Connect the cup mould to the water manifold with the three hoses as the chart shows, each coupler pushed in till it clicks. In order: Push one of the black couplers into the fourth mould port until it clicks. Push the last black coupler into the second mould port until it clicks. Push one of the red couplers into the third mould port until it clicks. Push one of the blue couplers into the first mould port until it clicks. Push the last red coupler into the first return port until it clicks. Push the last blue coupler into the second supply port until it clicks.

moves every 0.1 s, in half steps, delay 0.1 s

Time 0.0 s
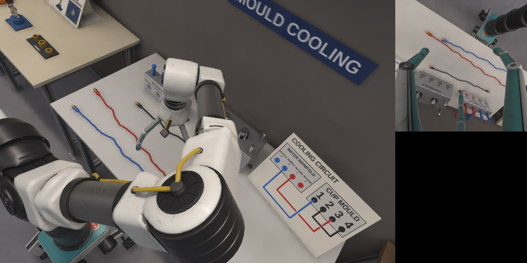C554 R500673359500600500427500568175t500404700i583548700m417548700e505575273

R496498499
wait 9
B498503501
B494509504
B489518508
B484528512
B478536516
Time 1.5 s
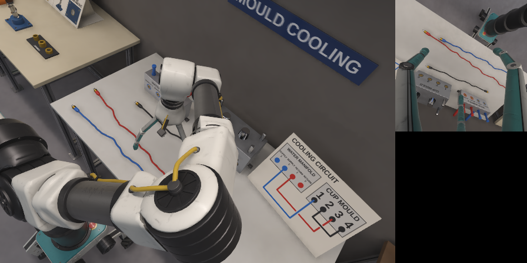C554 R494673361500600501426499567175t500404700i583548700m417548700e497574279

B474543519
B470548522
B467552524
B465554525
B465555525
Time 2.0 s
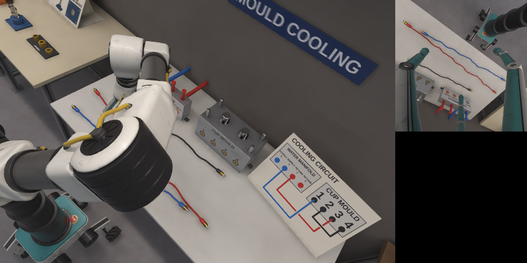C554 R460673376501600500421500561175t500404700i583548700m417548700e470574294

B465555525
B466554524
B468550523
R500498498 B471545521
B475540518
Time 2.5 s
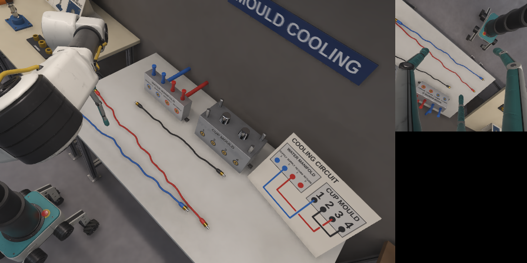C554 R421672387501600500415500553175t500404700i583548700m417548700e440575305

B480533515
B485525511
B491516507
B496507503
hold
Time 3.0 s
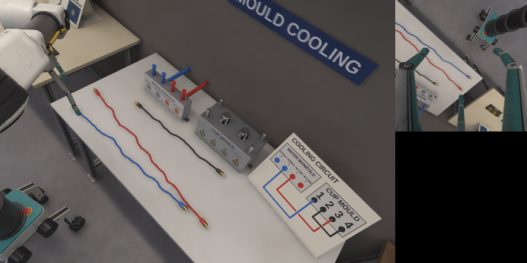C554 R402672392501600500413501549175t500404700i583548700m417548700e428576309

hold
hold
hold
hold
hold
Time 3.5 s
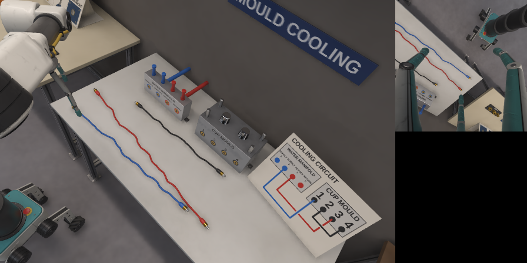C554 R404673391500600501413500549175t500404700i583548700m417548700e428575309

hold
hold
hold
hold
R496500499
R496506499e495502495
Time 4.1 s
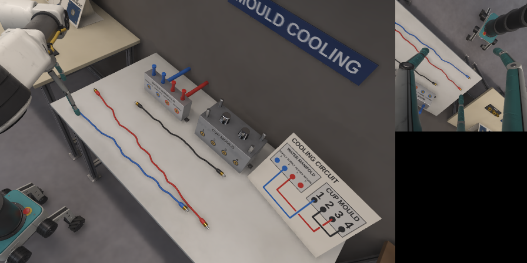C554 R403673391500600500413500549175t500404700i583548700m417548700e428575310

R496516499e487502495
R496526499e482510496
R496538499e484522497
R498548500e486530499
R498558500e489534502
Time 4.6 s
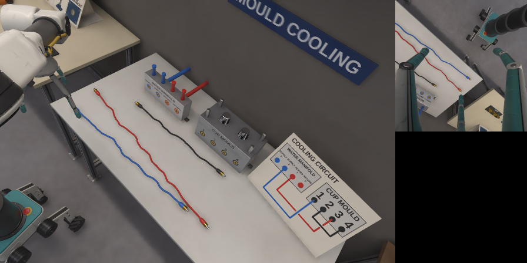C554 R403679391500600500413500549175t500404700i583548700m417548700e424577310

R498558500e491536502
R496552499e494538501
R496546499e494540499
R496544499e496542499
R498544500e496544499
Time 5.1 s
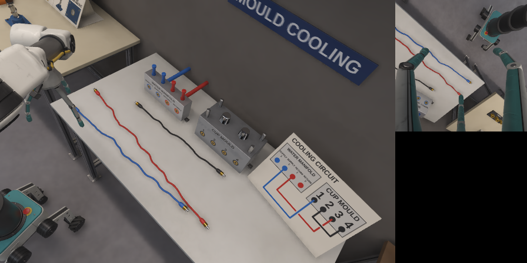C554 R403691391500600500413500549175t500404700i583548700m417548700e421584311

R498544502e498546498
R498548500e498546500
R496546499e498546500
R496546499e498546500
R496548499498500500500e500546502
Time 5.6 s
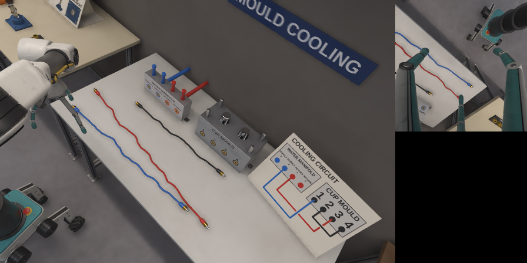C554 R403702392500600500413500549175t500404700i583548700m417548700e420593312

R498548500e500548500
R498550502e500550500
R498554502e502552500
R496554499e502552498
R496552499e502550498
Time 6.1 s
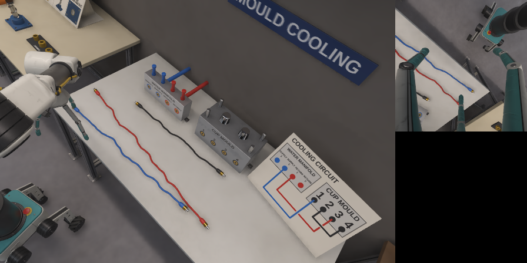C554 R403714392500600500413501549175t500404700i583548700m417548700e419603313

R496548499e501548496
R498548500e500548498
R498548500e500550498
R498550500e500550498
R496552499e500550498
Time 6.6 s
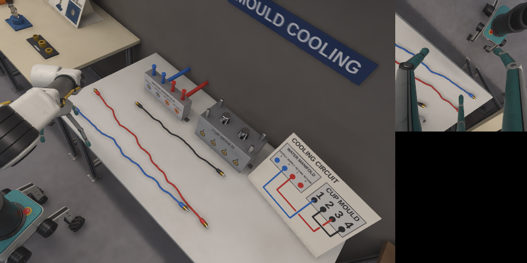C554 R403725392500600500413501549175t500404700i583548700m417548700e418613314

R496548499e498548498
R496540499e495548493
R497528497e494540489
R497518497502500500500e492524490
R497506497e491508494
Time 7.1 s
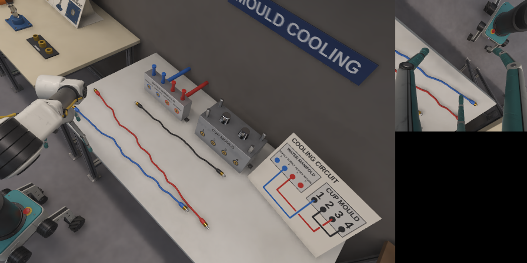C554 R403735392500600500413500550175t500404700i583548700m417548700e416621313

Re496500499
hold
hold
hold
hold
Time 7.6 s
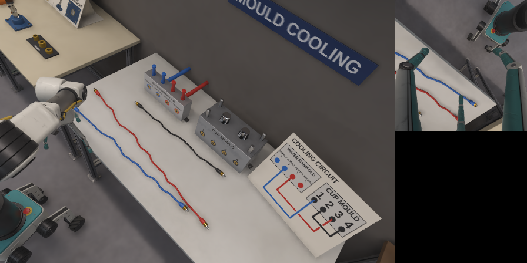C554 R403735391500600501413500549175t500404700i583548700m417548700e415621313

R508498500498500498500t500503500i497499500m503499500e519516498
R525498499497502495500t500509500i492496500m508496500e532528495
R549498499494502490500t500512500i490494500m510494500e548542494
R572496497493502486500t500511500i491494500m509494500e555550494
R596496501491504484500t500511500i491494500m509494500e562558499
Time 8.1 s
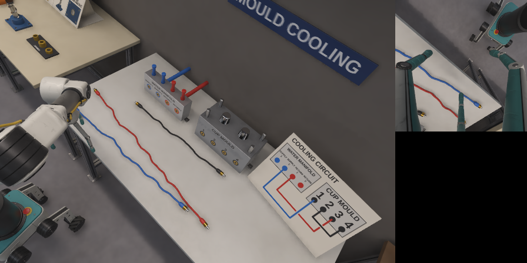C554 R411735391505600498414505550154t500416700i573542700m428542700e422626312

R612496502490504481500t500511500i490495500m509495500e552550507
R622496502488506479500t500511500i490495500m510495500e533530517
R625494501487504477500t500511500i490495500m510495500e515510524
R625492499487504477500t500511500i491494500m510494500
R625492501487504477500t500511500i491494500m509494500e516510532
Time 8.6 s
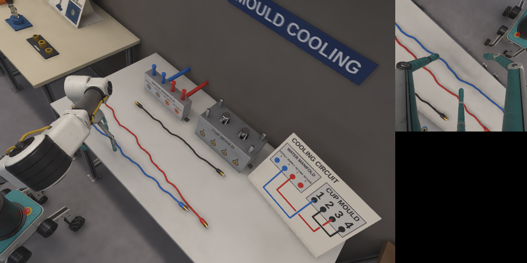C554 R439734391519598489417522552119t500434700i557533700m443533700e428632315

R625496501487506477500t500511500i490494500m510494500e525520534
R624498503487506477500t500511500i490494500m510494500e522518540
R621498500487504477500t500511500i490494500m510494500e515510544
R619498497487504477500t500512500i490494500m510494500e518518541
R619496497486504479500t500512500i490494500m510494500e524526538
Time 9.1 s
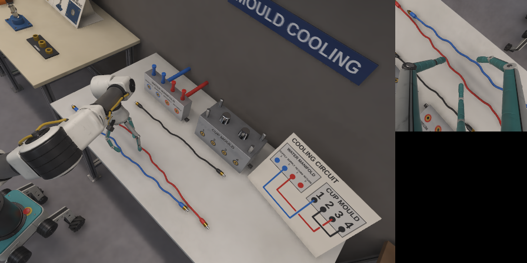C554 R468734390533592478424540552083t500453700i542524700m458524700e432635323

R625496499486504479500t500512500i490494500m510494500e525528544
R627496499486504479500t500512500i489494500m511494500
R627498499487504477500t500511500i489494500m511494500e523530554
R625500499487504477500t500505499i494497499m506497499e528540551
R622504496486504479500t500515496i482490495m518490495
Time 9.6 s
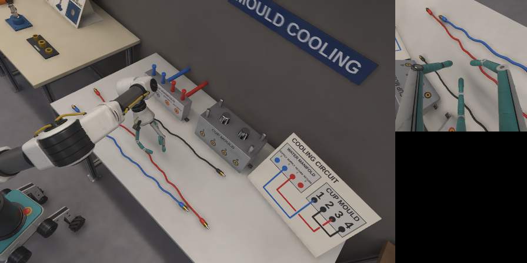C554 R497733389545583467433556549048t500470700i527515700m473515700e437641333

R622504494486504479500t500503499i497498499m503498499
R622502496486502479500t500510498i488493497m512493497
R625504499486502479500t500493503i507504503m493504503e525558565
R627508499486504479500t500495502e528572570
R628516495486504479500e526580577
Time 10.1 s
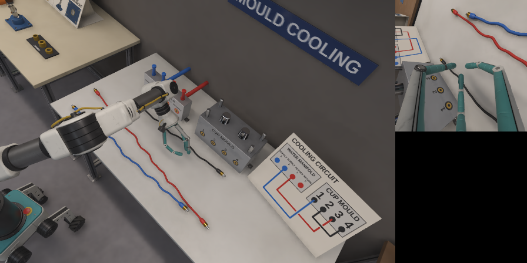C554 R526734388555571456444570544038t500474700i522512699m478512699e441651347

R622520494484504478500t500498500e518584586
R608526493486502481500
R591530495489500483500
R571532493494500489500
R550528495
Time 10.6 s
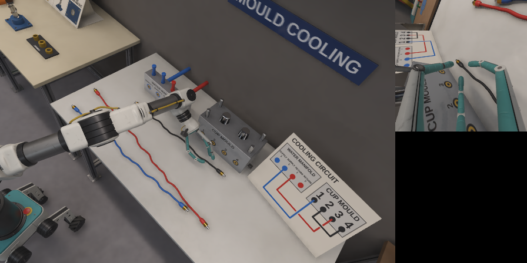C554 R550740386561560448454580538043t500472700i524514700m476514700e444667363

R528526496499498496500
R513520497
R502512498
R498504498500500498500
hold
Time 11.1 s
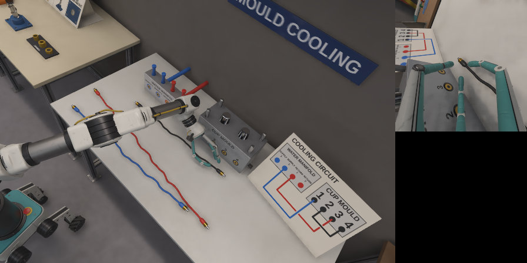C554 R555745386563558448455581537043t500472700i524514700m476514700e445673365

hold
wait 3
R494496499
R490494498
hold
hold
